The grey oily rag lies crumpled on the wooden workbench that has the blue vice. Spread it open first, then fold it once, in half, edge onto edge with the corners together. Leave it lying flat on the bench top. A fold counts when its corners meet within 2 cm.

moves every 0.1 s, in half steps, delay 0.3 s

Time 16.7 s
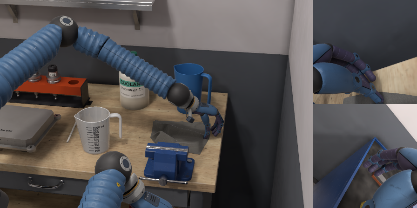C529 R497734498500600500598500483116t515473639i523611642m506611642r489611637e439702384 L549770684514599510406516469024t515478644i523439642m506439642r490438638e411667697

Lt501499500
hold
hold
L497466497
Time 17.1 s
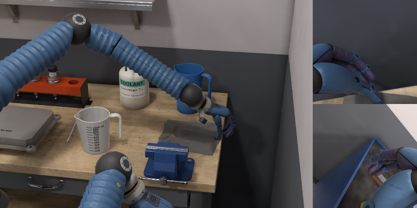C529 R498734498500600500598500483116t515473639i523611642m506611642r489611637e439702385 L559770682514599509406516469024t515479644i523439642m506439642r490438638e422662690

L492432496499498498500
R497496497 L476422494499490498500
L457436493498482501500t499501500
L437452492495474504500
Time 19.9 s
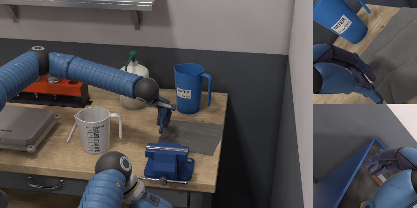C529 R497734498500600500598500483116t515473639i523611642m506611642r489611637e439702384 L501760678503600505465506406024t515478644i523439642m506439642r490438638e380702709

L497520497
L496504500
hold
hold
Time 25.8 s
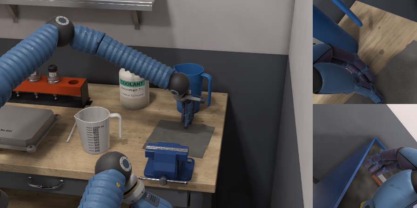C529 R497734498500600500598500483116t515473639i523611642m506611642r489611637e439702384 L526771707498600495470494405024t515478644i523440642m506439642r490438638e405668700

L497500497t500495500i500505500m500506500r500505500
L497498497i500505500m500505500r500505500
Lt500495500i500504500m500505500r500505500
Lt500495500i500504500m500505500r500505500
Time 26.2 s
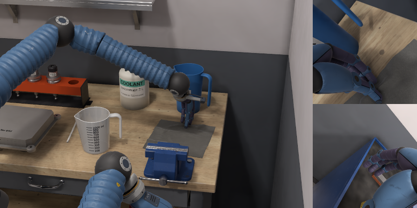C529 R497734498500600500598500483116t515473639i523611642m506611642r489611637e439702384 L526771707498600495471494405014t515474644i523446642m506445642r490445638e405668700

L496500500i500504501m500505500r500505500
Lt501495500i500504500m500505500r500505500
Li500505500m500506500r500505500
Lt501496500i500505500m500505500r500505500
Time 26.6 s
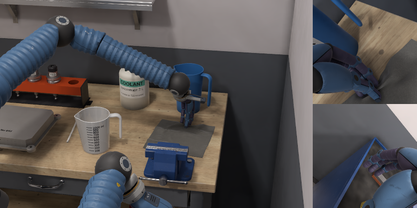C529 R497734498500600500598500483116t515473639i523611642m506611642r489611637e439702384 L526771707498600494471494405005t514471644i523451642m506452642r490451638e405668700

L496498500
Lt501494500i499502499m500502499
L497500497t501488499i498505497m500503497
Lt501483499i498507496m500504497
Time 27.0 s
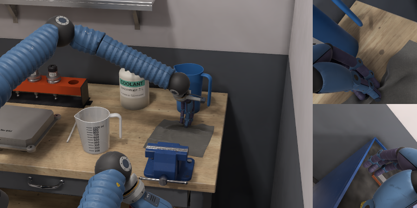C529 R497734498500600500598500483116t515473639i523611642m506611642r489611637e439702384 L526771707498600495471494405000t514471644i523456643m506457643r490458638e405668700

hold
hold
L495472491
L491448482
L487440471
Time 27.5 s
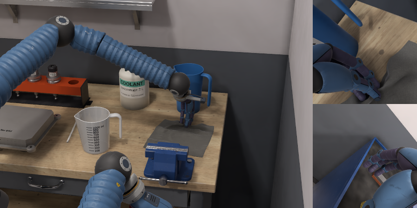C529 R497734498500600500598500483116t515473639i523611642m506611642r489611637e439702384 L526771707498600495471494405000t514470644i523456643m506456643r490459638e405668700

L483448461
L482456453
L480464448
L481474445
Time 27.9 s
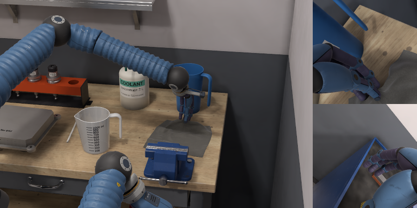C529 R497734498500600500598500483116t515473639i523611642m506611642r489611637e439702384 L525762702498600495471494405000t514469644i523456643m506456643r490459638e402668702

L481482443
L479494444
L479504444
L481514443
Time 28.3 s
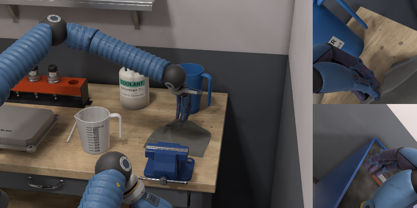C529 R497734498500600500598500483116t515473639i523611642m506611642r489611637e439702384 L522757691498600495471495405000t514469644i523456643m506456643r490459638e399668703

L481520443
L480526446
L481532449
L483536455
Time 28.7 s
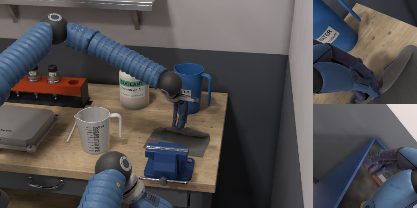C529 R497734498500600500598500483116t515473639i523611642m506611642r489611637e439702384 L518759679498600495470495405000t514469644i523456643m506456643r490459638e400667702

L486538463
L492524478
L495506491
hold
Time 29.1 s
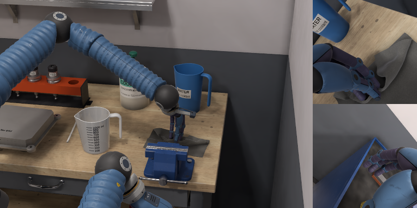C529 R497734498500600500598500483116t515473639i523611642m506611642r489611637e439702384 L515767669498600495470494405000t514469644i523456643m506456643r490459638e404664700

hold
hold
hold
L499494498
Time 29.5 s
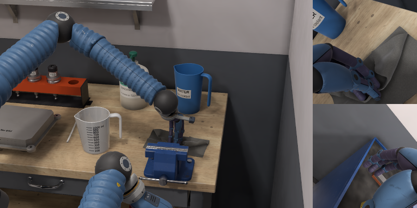C529 R497734498500600500598500483116t515473639i523611642m506611642r489611637e439702384 L514770668498600495471494405000t514469644i523456643m506456643r490459638e406664699

hold
L499494498
hold
hold
hold
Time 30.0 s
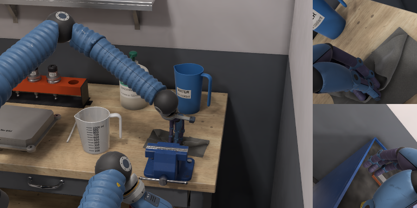C529 R497734498500600500598500483116t515473639i523611642m506611642r489611637e439702384 L514769667498600495470494405000t514469644i523456643m506456643r490459638e407664699

L496496495
L495496491
L495494491
hold
hold
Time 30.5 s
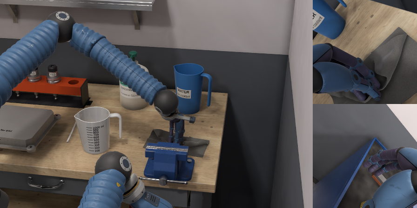C529 R497734498500600500598500483116t515473639i523611642m506611642r489611637e439702384 L514769667498600495471494405000t514469644i523456643m506456643r490459638e407663699

hold
Lt501487499i498506496m499504497r500498500
Lt501495500i499498499m500497499r500492500
L497496499t500503500i500490499m500489499r500487500
Lt500507501i500488500m500487500r500491499
Lt500508500i500490500m500490500r500490500
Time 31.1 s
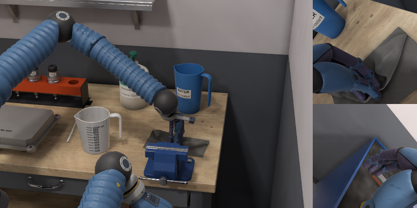C529 R497734498500600500598500483116t515473639i523611642m506611642r489611637e439702384 L514769666498600495471494405000t514469644i523455643m506456643r490458638e407663699

Lm500496500r500494500
Li500499500
hold
hold
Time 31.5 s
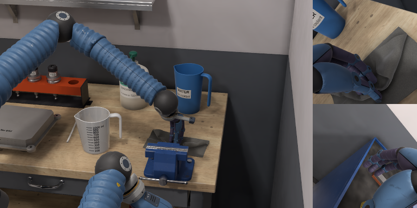C529 R497734498500600500598500483116t515473639i523611642m506611642r489611637e439702384 L514769666498600495471494405016t515474645i523443642m506443642r490445637e407663698

hold
L497462499
L496430500499498498500e478504510
L497432503497490499500
L501456508498482501500
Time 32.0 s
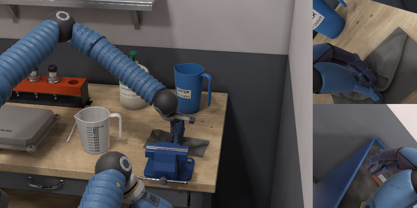C529 R497734498500600500598500483116t515473639i523611642m506611642r489611637e439702384 L514769666498600495471494405018t515475644i523442642m506442642r490441637e407663698

L507478512498474501500
L508492514497468499500
L506498515497466499500
L506498515496466500500
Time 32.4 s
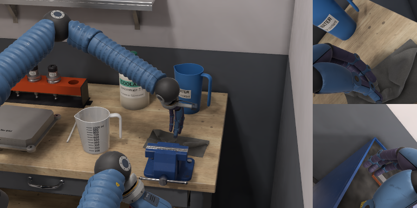C529 R497734498500600500598500483116t515473639i523611642m506611642r489611637e439702384 L515757668499600493480493402018t515475644i523442642m506442642r490441637e404663700

L506498515496466500500
L506496515496466500500
L506498515496466500500
L506498515496466500500
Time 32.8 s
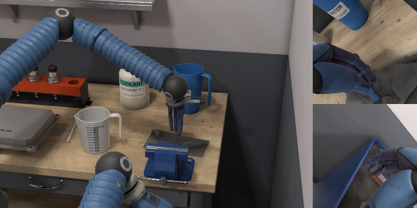C529 R497734498500600500599500483116t515473639i523611642m506611642r489611637e439702384 L517758671502599490505490401018t515475644i523442642m506442642r490441637e408660697

L506498515497466499500
L506496515497466499500
L506498515496466500500
L506498515496468500500
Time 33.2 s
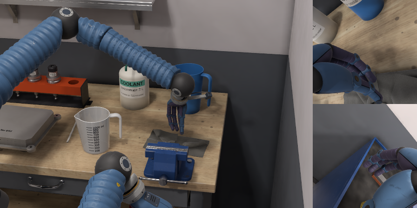C529 R497734498500600500598500483116t515473639i523611642m506611642r489611637e439702384 L519758674505599487530486405018t515475644i523442642m506442642r490441637e412658695

L501496508498480501500
hold
L497494499
hold
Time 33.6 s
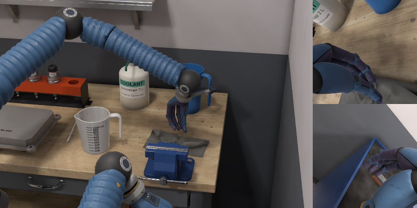C529 R497734498500600500598500483116t515473639i523611642m506611642r489611637e439702384 L521759678509599486551484416018t515475644i523442642m506442642r490441637e416658693

L496500500
L489522504502506499500
L481544507502510499500
L485548506500508500500e507522502
L492538501e516518496
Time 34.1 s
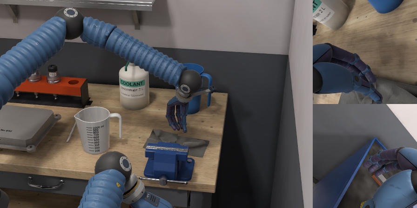C529 R497734498500600500598500483116t515473639i523611642m506611642r489611637e439702384 L520760678509599486552484416018t515475644i523442642m506442642r490441637e416658693

L497520499
hold
hold
hold
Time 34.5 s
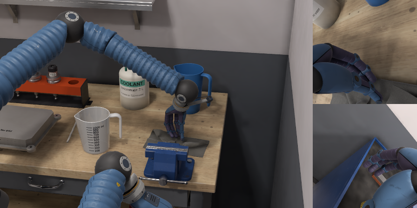C529 R497734498500600500598500483116t515473639i523611642m506611642r489611637e439702384 L518770679508599486548484414018t515475644i523443642m506442642r490441637e416662694

hold
L497498499
hold
hold
L497498497
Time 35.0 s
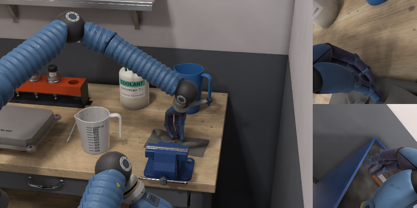C529 R497734498500600500599500483116t515473639i523611642m506611642r489611637e439702384 L518770679508599486548484414018t515475644i523442642m506442642r490441637e417662693

hold
L497496499
hold
hold
